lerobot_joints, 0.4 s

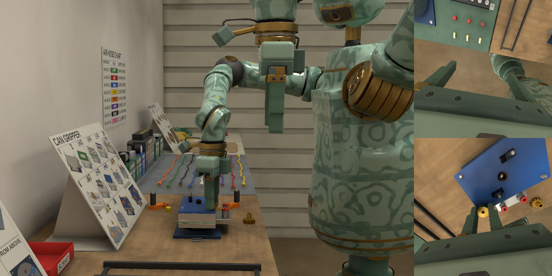R joints 107 1 -115 95 -102 76 -95, 398 45 92, 1 1 -100, -27 -96 -1, 22. L joints 28 142 -20 127 160 -85 35, 275 413 325, 0 0 -100, 0 -100 0, 110. Torso joints 352. Base. Camera 324 1140 384, 8 -99 -12, -100 -8 0
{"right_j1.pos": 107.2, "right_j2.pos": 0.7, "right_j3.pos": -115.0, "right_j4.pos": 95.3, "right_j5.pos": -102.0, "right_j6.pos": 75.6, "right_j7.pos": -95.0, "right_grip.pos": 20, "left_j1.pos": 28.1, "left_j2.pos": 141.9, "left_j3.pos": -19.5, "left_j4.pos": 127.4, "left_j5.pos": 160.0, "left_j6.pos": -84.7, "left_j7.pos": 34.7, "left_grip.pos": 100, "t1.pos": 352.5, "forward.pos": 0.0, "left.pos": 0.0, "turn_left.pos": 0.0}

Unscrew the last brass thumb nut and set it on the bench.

{"right_j1.pos": 109.0, "right_j2.pos": -0.6, "right_j3.pos": -117.1, "right_j4.pos": 95.2, "right_j5.pos": -99.0, "right_j6.pos": 72.9, "right_j7.pos": -143.3, "right_grip.pos": 0, "left_j1.pos": 28.1, "left_j2.pos": 141.8, "left_j3.pos": -19.6, "left_j4.pos": 127.4, "left_j5.pos": 160.0, "left_j6.pos": -84.7, "left_j7.pos": 34.6, "left_grip.pos": 100, "t1.pos": 352.4, "forward.pos": 0.0, "left.pos": 0.0, "turn_left.pos": 0.0}
